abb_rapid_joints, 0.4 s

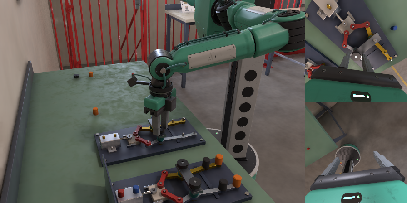R joints 94 64 -67 119 -74 112 -116, 456 -321 1144, -1 0 -100, -9 -100 0, 110. L joints 58 98 -69 95 93 -78 141, 406 684 927, 0 0 -100, -60 -80 0, 37. Torso joints 627. Base. Camera 471 1393 1397, -5 -88 -47, -100 6 0
T_ROB_R: MoveAbsJ [94.0,64.3,-66.8,119.4,-74.3,112.2,-116.2], vmax, fine, tool0;
T_ROB_R: g_MoveTo 110.0;
T_ROB_L: MoveAbsJ [57.6,97.9,-69.4,95.2,93.2,-78.1,141.0], vmax, fine, tool0;
T_ROB_L: g_MoveTo 36.7;
Set_torso [627.1];
Set_base [0.0,0.0,0.0];

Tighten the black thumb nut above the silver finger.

T_ROB_L: MoveAbsJ [56.6,98.1,-68.8,95.1,93.6,-77.5,164.7], vmax, fine, tool0;
